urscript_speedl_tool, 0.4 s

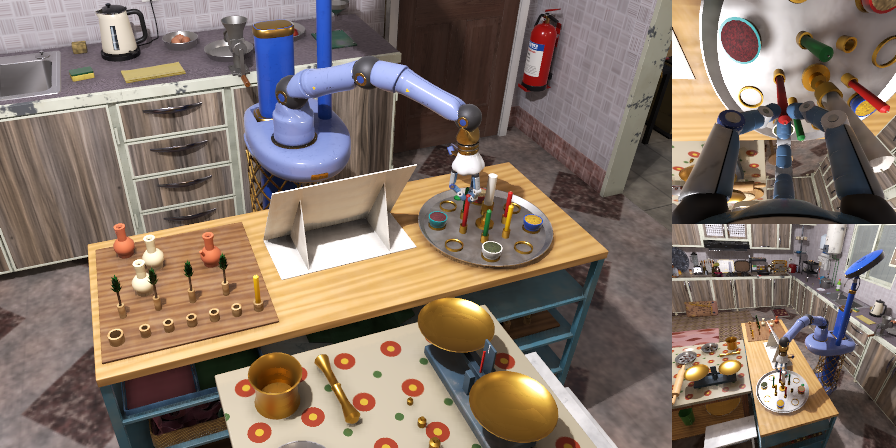R 393 1040 1559, 12 99 -6, 99 -12 -10, 9, tips 0 -13 146, 11 6 146, -10 6 146. Base. Camera 1176, 0 59 81, 100 0 0

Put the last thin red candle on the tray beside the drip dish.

speedl(in_tool([0.003, -0.001, 0.022, 0.00, 0.00, 0.00]), a=5)
rq_move(255)
set_thumb([0.000, 0.000, 0.000])
set_index([0.000, 0.000, 0.000])
set_middle([0.000, 0.000, 0.000])
set_base([0.000, 0.000, 0.000])
